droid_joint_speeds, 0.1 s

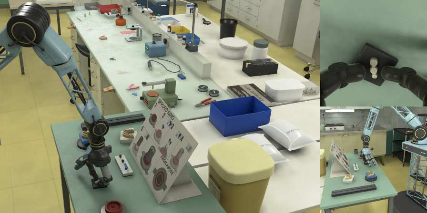R joints 55 42 17 120 -32 22 -106, 477 -356 870, 0 0 -100, -7 100 0, 22, tips 0 -24 158, 30 124 158, 0 21 160, -30 122 160. Torso joints 581. Camera -193 -1585 1974, 55 69 -47, 79 -61 3

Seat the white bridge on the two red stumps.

[-0.01, 0.02, -0.02, 0.00, -0.01, -0.02, 0.01, 0.86, 0.000, 0.000, 0.000, 0.000, 0.000, 0.000, 0.000, 0.000, 0.000, 0.000, 0.000, 0.000, 0.000]
